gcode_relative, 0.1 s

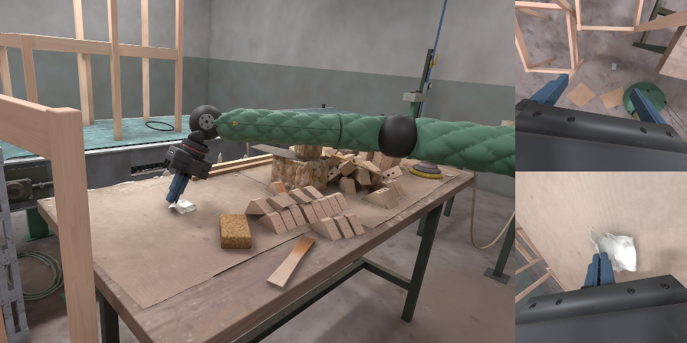R 961 256 780, 5 43 -90, -9 -89 -44, 2. L 558 735 952, 0 0 -100, 0 -100 0, 110. Camera 260 684 1125, 66 -69 -31, -70 -71 8

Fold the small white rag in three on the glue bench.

T1 G91 G1 X-0.7 Y-8.5 Z1.1 A3.5 B-0.4 C0.0 S0.0
T2 G91 G1 X-0.1 Y-0.1 Z0.0
